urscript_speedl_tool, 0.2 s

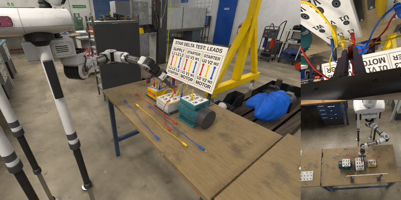R 124 439 1063, 61 74 30, -45 1 89, 11. Base. Camera 610, 0 47 88, 100 1 0

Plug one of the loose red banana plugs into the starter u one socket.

speedl(in_tool([0.057, -0.001, 0.063, 0.02, -0.01, -0.02]), a=5)
rq_move(255)
set_base([0.000, 0.000, 0.00])
